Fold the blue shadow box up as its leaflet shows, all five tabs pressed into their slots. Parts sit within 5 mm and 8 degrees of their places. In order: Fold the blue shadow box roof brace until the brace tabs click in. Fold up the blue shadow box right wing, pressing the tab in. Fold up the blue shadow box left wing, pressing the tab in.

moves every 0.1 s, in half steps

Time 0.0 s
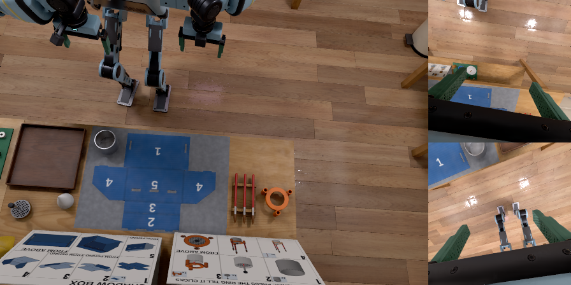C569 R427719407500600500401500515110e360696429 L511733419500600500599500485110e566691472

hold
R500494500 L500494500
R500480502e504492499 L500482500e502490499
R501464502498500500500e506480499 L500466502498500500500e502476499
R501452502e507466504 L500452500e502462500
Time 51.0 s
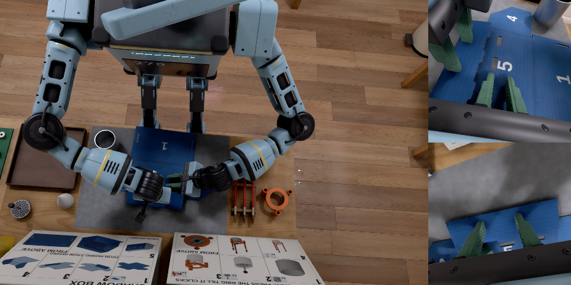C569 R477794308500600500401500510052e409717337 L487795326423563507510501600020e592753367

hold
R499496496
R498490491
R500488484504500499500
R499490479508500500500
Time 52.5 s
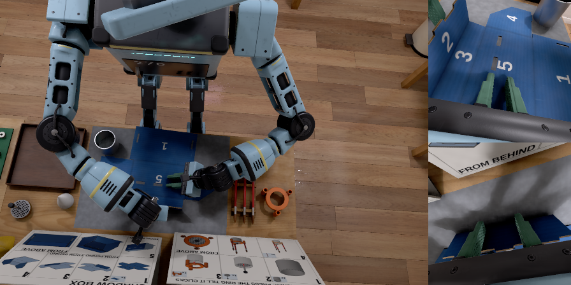C569 R476793299501599516401500510052e417719337 L487795326423563507510501600020e592753367

R500494492500518502500 L501508504
R499488487499528504500 L503504505501502496510
R499486485497532505500 L503498505
R499488485497532505500 L502494511500500498526
R500492492499534504500 L501492521
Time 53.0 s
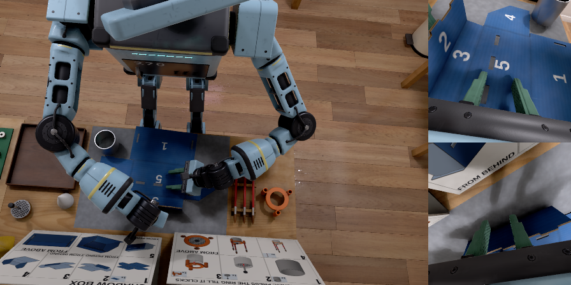C569 R476789295501599514407496536035e417717336 L488794327424564508510500600049e593752367

R499496498499534504500 L501496531500500500516
R498498500497534503500 L500500535e516496510
R500498500497534503500 L500502535
R500496500499536504500 L501504529
R500496498499536504500 L501508521
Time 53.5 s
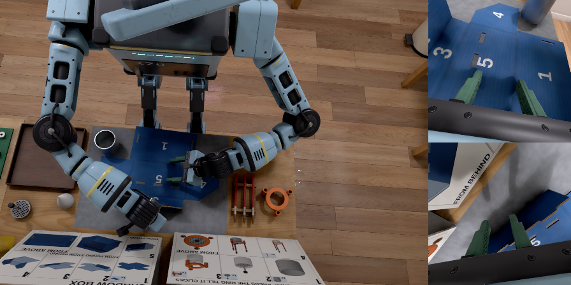C569 R476788295502599512424494565035e416716336 L488794336424564508510500600060e596752370

R500498500498534501500 L500510510
R500498500498534501500 L499510504
R499496498497534503500 L500512502
R500496498499534504500 L500514500
R500498498499534504500 L502518500
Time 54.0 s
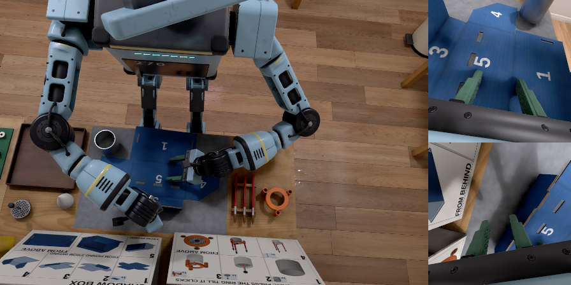C569 R476787295503600509449494586035e415716336 L488795337423563507510500599060e597753371

R500498498499536504500
R500498498497536503500
R500498498497534503500
R499496498497534503500
R499496498499534504500
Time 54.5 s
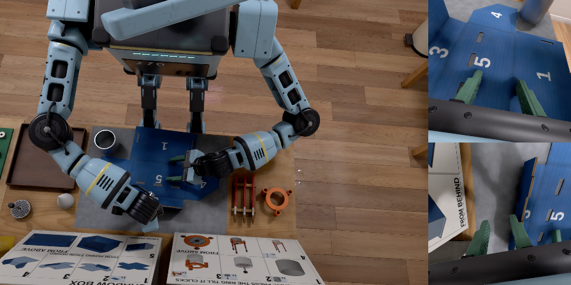C569 R476786295502600506480495598035e414715336 L488795337423563508510500600060e597753371

R500496498499534504500
R500496498497534503500
R498496500497534503500e498488500
R498498500498530501500
R500498498500516500500
